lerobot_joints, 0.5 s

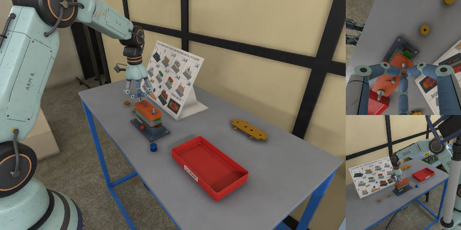R joints -38 28 88 -4 59 27, 429 331 136, 0 0 -100, 97 23 0, 16, tips 0 -17 132, 14 8 131, -13 7 132. Torso joints 307. Base. Camera 185 -496 568, 37 76 -53, 89 -46 -4
{"j1.pos": -37.8, "j2.pos": 28.5, "j3.pos": 87.8, "j4.pos": -3.9, "j5.pos": 59.3, "j6.pos": 26.5, "grip.pos": 11, "thumb_x.pos": 0.0, "thumb_y.pos": -16.6, "thumb_z.pos": 132.4, "index_x.pos": 14.4, "index_y.pos": 8.0, "index_z.pos": 131.3, "middle_x.pos": -12.6, "middle_y.pos": 7.4, "middle_z.pos": 131.7, "t1.pos": 307.1, "forward.pos": 0.0, "left.pos": 0.0, "turn_left.pos": 0.0}

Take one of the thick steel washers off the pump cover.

{"j1.pos": -37.9, "j2.pos": 21.0, "j3.pos": 106.2, "j4.pos": -3.6, "j5.pos": 48.7, "j6.pos": 27.1, "grip.pos": 1, "thumb_x.pos": 0.0, "thumb_y.pos": -11.1, "thumb_z.pos": 129.2, "index_x.pos": 8.0, "index_y.pos": 4.0, "index_z.pos": 127.2, "middle_x.pos": -4.8, "middle_y.pos": 3.3, "middle_z.pos": 126.5, "t1.pos": 307.1, "forward.pos": -0.2, "left.pos": -0.1, "turn_left.pos": 0.0}
